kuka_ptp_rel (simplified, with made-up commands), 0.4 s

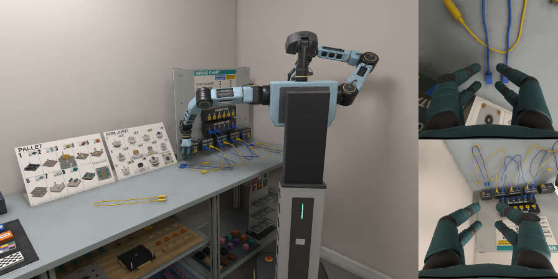R joints 133 40 -88 115 110 -74 -48, 404 -17 530, 45 37 -81, -64 77 0, 25, tips 19 -20 131, 19 20 131, -19 20 131, -19 -20 131. L joints 80 102 -121 76 106 -52 -40, 229 652 58, 0 -3 -100, -99 14 0, 24, tips 19 21 131, 19 -20 131, -19 -21 131, -19 20 131. Torso joints 836. Base. Camera -1465 305 626, 96 12 -25, 12 -99 -2

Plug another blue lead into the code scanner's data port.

R: GRIP(25.0)
L: PTP_REL {A1 -0.04, A2 -0.04, A3 0.00, A4 -0.05, A5 0.06, A6 0.02, A7 -0.04}
L: GRIP(24.3)
